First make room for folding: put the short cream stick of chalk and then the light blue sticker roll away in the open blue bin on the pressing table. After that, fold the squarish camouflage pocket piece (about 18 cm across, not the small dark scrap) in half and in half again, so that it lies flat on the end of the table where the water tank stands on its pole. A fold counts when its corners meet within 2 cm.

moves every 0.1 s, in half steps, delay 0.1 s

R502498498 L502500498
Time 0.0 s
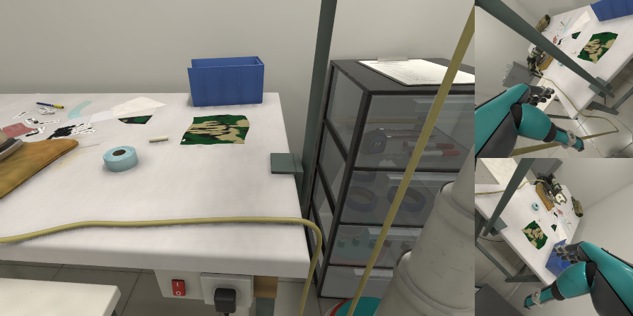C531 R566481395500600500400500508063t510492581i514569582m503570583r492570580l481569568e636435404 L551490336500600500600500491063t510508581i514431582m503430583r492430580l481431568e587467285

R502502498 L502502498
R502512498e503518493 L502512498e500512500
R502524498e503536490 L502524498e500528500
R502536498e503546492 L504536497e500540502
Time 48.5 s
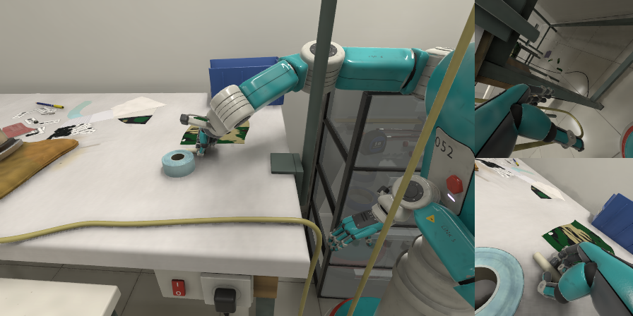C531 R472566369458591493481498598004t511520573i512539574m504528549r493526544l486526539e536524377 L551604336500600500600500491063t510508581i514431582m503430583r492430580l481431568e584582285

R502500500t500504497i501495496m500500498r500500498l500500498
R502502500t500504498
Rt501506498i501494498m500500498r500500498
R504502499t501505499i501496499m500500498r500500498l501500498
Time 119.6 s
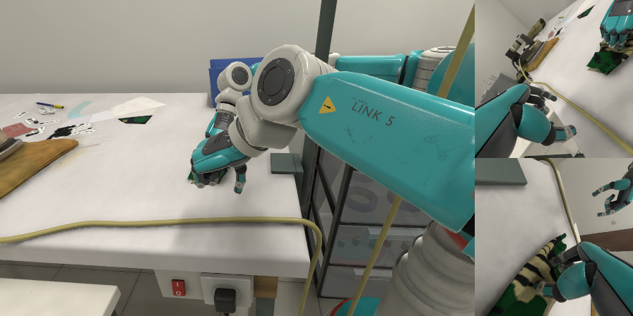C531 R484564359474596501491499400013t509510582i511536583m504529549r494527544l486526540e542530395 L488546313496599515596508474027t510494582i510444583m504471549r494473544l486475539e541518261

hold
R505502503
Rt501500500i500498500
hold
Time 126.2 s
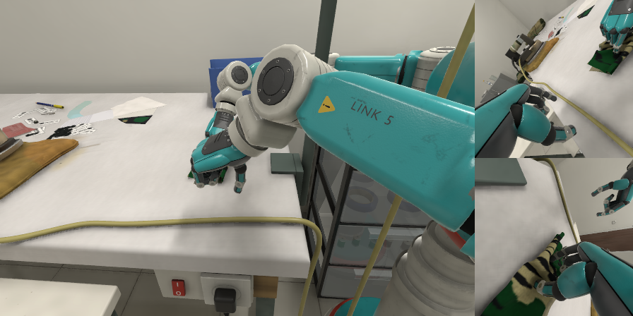C531 R484564359474596501491499400018t510511582i510549583m504529545r493527540l486527536e543530395 L488546313496599515596508474027t510494582i510444583m504471549r494473544l486475539e541518261

Rt500491500
Rr500500503
Rt500503499i500500499l501500501
Rt500503500i500497500
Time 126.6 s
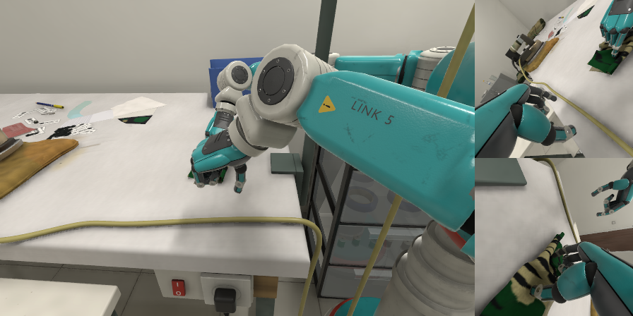C531 R484564359474596501491499400028t510505582i510558583m504529549r494527543l486526539e543530395 L488546313496599515596508474027t510494582i510444583m504471549r494473544l486475539e541518261

Rt500504500i500496500
Rt500505500i500495500
Rt500504500
Rt500504500i500496500
Rt500504500i500495500
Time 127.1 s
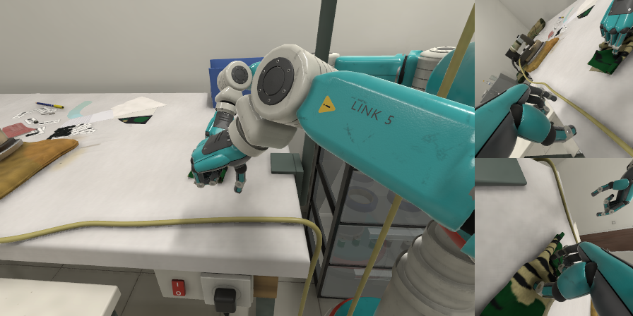C531 R484564359474596501491499400021t510510582i510553583m504529549r494527544l486526539e543530395 L488546313496599515596508474027t510494582i510444583m504471549r494473544l486475539e541518261

Rt500504500i500495500
Rt500504500i500495500
Rt500505500i500495500
Ri500495500
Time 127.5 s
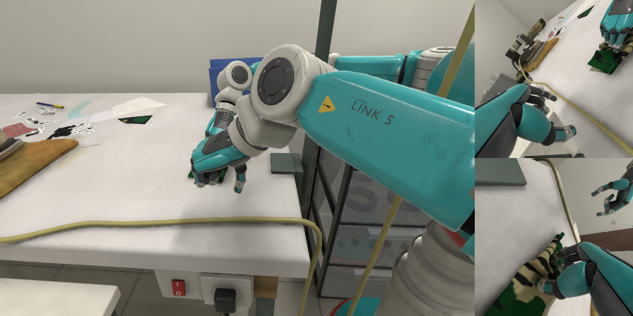C531 R484564359474596501491499400013t510515582i510547583m504529549r494527544l486526539e543530395 L488546313496599515596508474027t510494582i510444583m504471549r494473544l486475539e541518261

Rt500505500i500494500
Rt500505500i500494500
Rt500505500i500494500
Rt500505500i501494500
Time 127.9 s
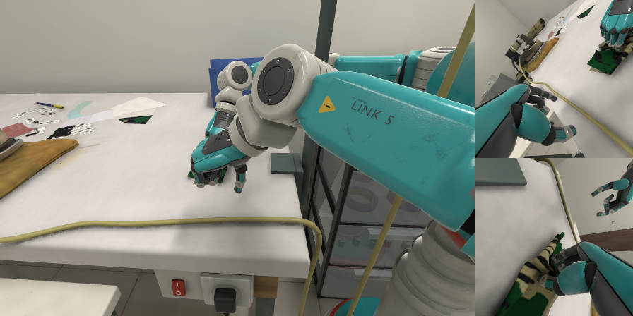C531 R484564359474596501491499400005t510520582i510541583m504529549r494527544l486526539e543530395 L488546313496599515596508474027t510494582i510444583m504471549r494473544l486475539e541518261

Rt500505500i501494500
Rt500506500i501494499
Rt500506500i501494499
Rt500507499i501494498
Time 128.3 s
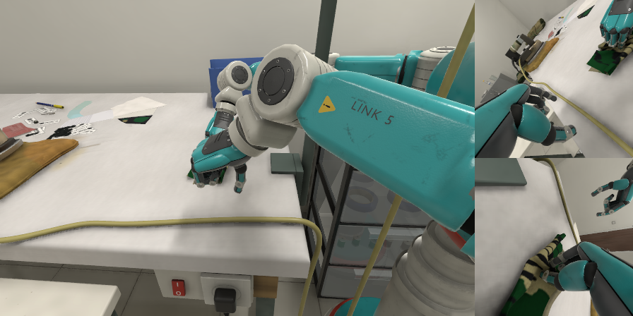C531 R484564359474596501491499400000t510524583i511536583m504529549r494527544l486526539e543530395 L488546313496599515596508474027t510494582i510444583m504471549r494473544l486475539e541518261

Rt500509499
Rt500508498
Rt500512496i501491497m500500499r500500499
Rt501516495i502487495m500500498r500500498l500500498
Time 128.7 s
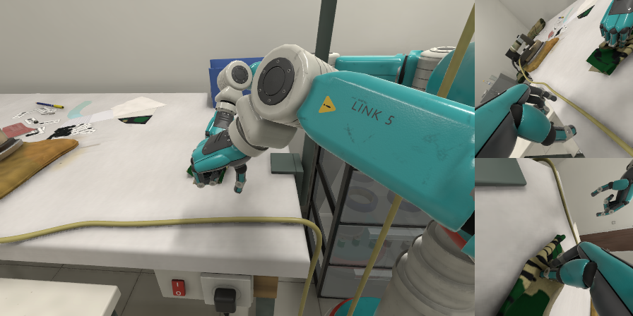C531 R484564359474596501491499400000t510524584i511534583m504529549r494527544l486526539e542530395 L488546313496599515596508474027t510494582i510444583m504471549r494473544l486475539e541518261

hold
Rm500500498r500500498
Rm500500498r500500498l500500498
Rm500500498
Rm500500498r500500498
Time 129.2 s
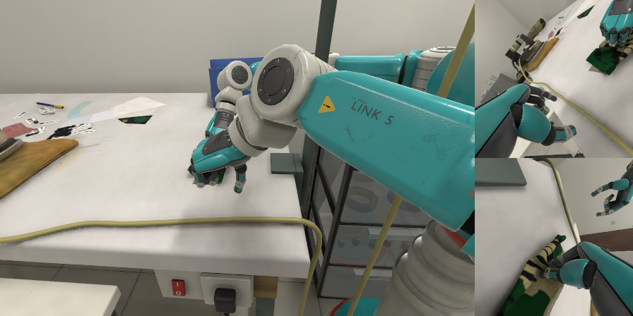C531 R484564359474596501491499400000t510524584i511533583m504529545r494527540l486526536e543530395 L488546313496599515596508474027t510494582i510444583m504471549r494473544l486475539e541518261

R504494499m500500498l500501499
R504486499m500500498
R504478499r500501499
R504474499
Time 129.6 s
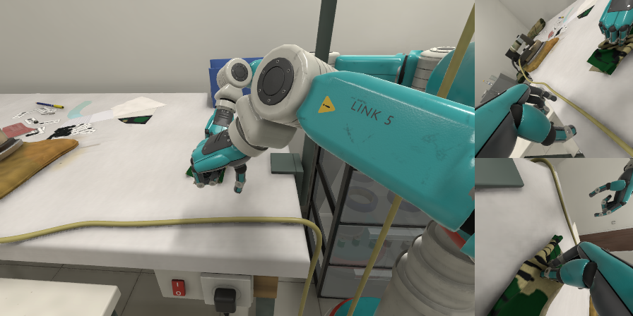C531 R484561359474596501491499400000t510525584i511533583m504529543r494527539l486527535e542529395 L488546313496599515596508474027t510494582i510444583m504471549r494473544l486475539e541518261

R504470501
R504466501r500501499
R504476499
hold
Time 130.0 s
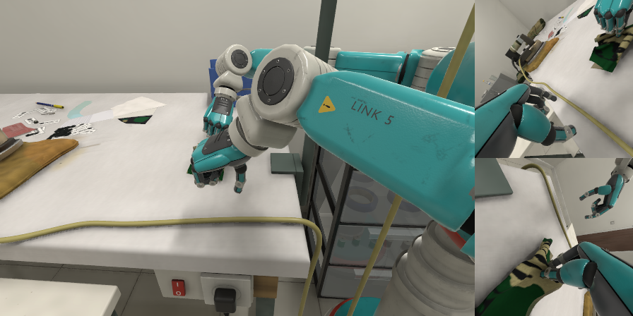C531 R484555359474596501491499400000t510525584i511533583m504529543r494528538l486527535e542526395 L488546313496599515596508474027t510494582i510444583m504471549r494473544l486475539e541518261

hold
R504498501
hold
R506486499496500501500
R506472497492500501500
R504464499488500502500
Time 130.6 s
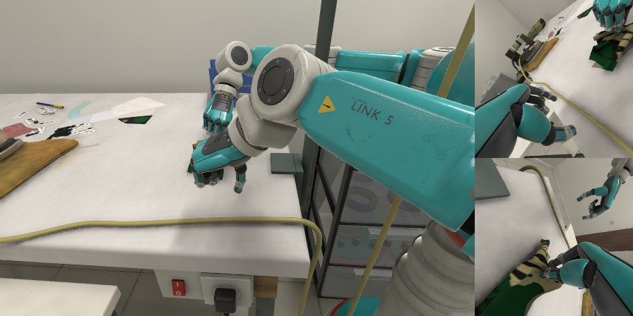C531 R484553359474596499491497400000t510525584i511533583m504529543r494528538l486527535e542525395 L488546313496599515596508474027t510494582i510444583m504471549r494473544l486475539e541518261

R504462499488500500500
R504462497488500500500
R504462497488500502500
R506474499490500501500
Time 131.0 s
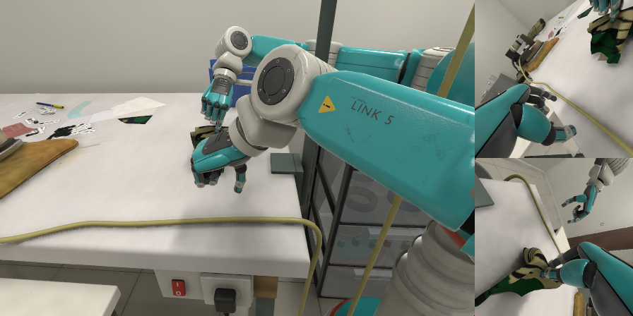C531 R484545358473596491491488401000t510525584i511533583m504529543r494528538l486527535e542523394 L488546313496599515596508474027t510494582i510444583m504471549r494473544l486475539e541518261

hold
hold
R504500499
hold
